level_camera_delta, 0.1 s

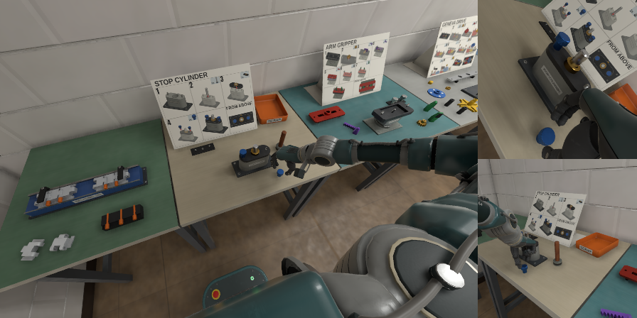R 169 618 384, 1 100 0, -73 1 68, 39, tips 15 20 125, 24 73 125, 7 74 125, -10 40 66, -21 39 60. Base. Head -20 55. Camera 671, 0 82 57, 100 0 0

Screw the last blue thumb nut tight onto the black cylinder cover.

R500519501500500500501t500500500i500500500m500500501r500500500l500501500 B500500500
